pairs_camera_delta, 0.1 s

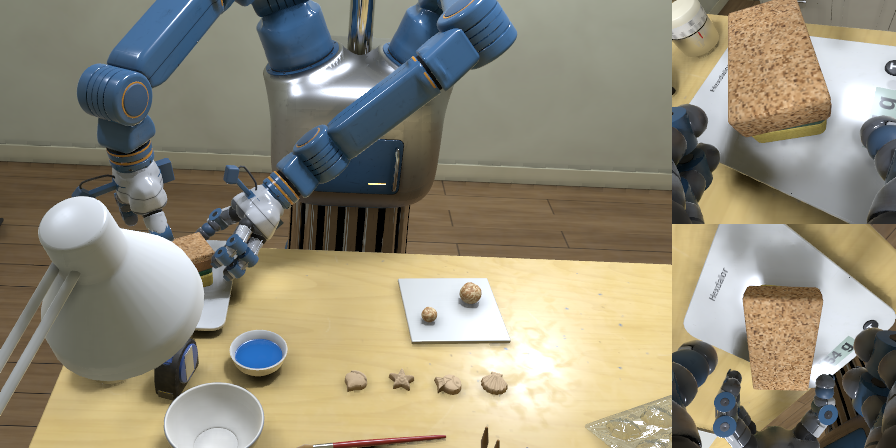R -270 6 1082, 6 79 61, -51 -50 70, 83, tips 0 -54 116, 15 52 117, -15 52 117. L -184 34 1163, -74 67 -6, -42 -40 82, 93, tips 0 60 116, 15 -56 118, -16 -56 119. Camera 754, 5 -83 -56

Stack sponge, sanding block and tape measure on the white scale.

R: position x=+0 y=+0 z=+0 grip=+1 thumb thumb_x=+0 thumb_y=+0 thumb_z=+0 index index_x=+0 index_y=+0 index_z=+0 middle middle_x=+0 middle_y=+0 middle_z=+0 | L: position x=+33 y=-19 z=+7 rotation rx=+0.1 ry=+0.1 rz=+0.1 grip=+2 thumb thumb_x=+0 thumb_y=-1 thumb_z=+0 index index_x=+0 index_y=+0 index_z=+0 middle middle_x=+0 middle_y=-3 middle_z=-1
